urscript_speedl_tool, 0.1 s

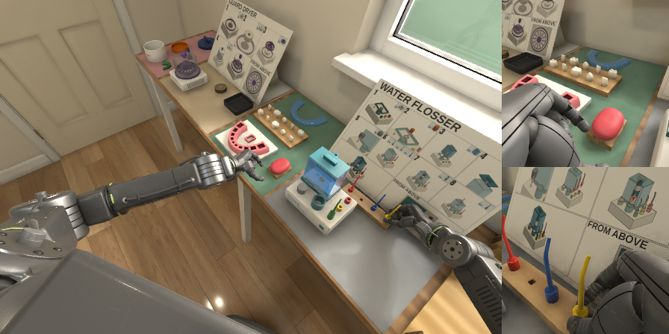R 391 649 309, -54 78 32, 51 0 86, 3, tips 13 28 104, 13 50 105, 6 37 57, -8 34 51, -17 34 46. L 28 574 417, 64 77 -1, 0 -1 -100, 24, tips 13 -14 104, 13 -64 105, 5 -37 62, -8 -34 56, -18 -33 50. Base. Camera 684, 0 80 60, 100 0 0

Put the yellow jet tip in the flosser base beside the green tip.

speedl(in_tool([0.062, -0.005, -0.061, 0.00, 0.00, 0.00]), a=5) # right
rq_move(255) # right
set_thumb([0.000, 0.000, 0.000]) # right
set_index([0.000, 0.000, 0.000]) # right
set_middle([0.000, 0.000, 0.000]) # right
set_ring([0.000, 0.010, -0.005]) # right
set_little([0.000, 0.000, 0.000]) # right
speedl(in_tool([0.000, 0.000, 0.000, 0.00, 0.00, 0.00]), a=5) # left
rq_move(179) # left
set_thumb([0.000, 0.000, 0.000]) # left
set_index([0.000, 0.000, 0.000]) # left
set_middle([0.000, 0.000, 0.000]) # left
set_ring([0.000, 0.000, 0.000]) # left
set_little([0.000, 0.000, 0.000]) # left
set_base([0.000, 0.000, 0.00])
